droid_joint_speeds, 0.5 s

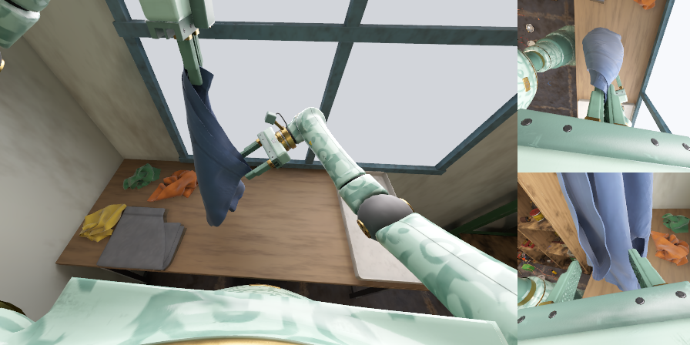R joints 47 -1 -35 57 121 -110 -46, 447 77 1219, -37 80 -47, 91 42 0, 71. L joints 104 31 -75 91 162 -146 -153, 434 152 1482, 0 0 -100, 99 -11 0, 3. Torso joints 618. Base. Head 5 52. Camera 88 7 1650, 61 5 -79, 9 -100 0

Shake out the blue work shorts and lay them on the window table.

[-0.01, -0.03, -0.01, -0.02, -0.04, 0.03, -0.03, 0.62, 0.00, 0.00, 0.00, 0.00, 0.00, 0.00, 0.00, 1.00, 0.000, 0.000, 0.000, 0.000, 0.00, 0.00]
